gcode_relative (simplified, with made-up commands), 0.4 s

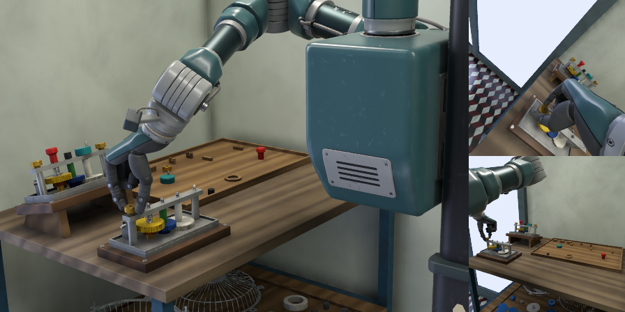R 445 138 98, 0 0 -100, 99 15 0, 11, tips 17 28 124, 15 64 126, 7 44 72, -9 40 65, -21 41 57. Camera -471 956 518, 62 -74 -27, -77 -64 -3

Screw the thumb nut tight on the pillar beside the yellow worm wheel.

G91 G1 X0.0 Y0.0 Z0.0 A0.0 B0.0 C0.0 S5.5
M100 (thumb) -17.3 7.3 0.3
M100 (index) 17.0 -6.4 0.3
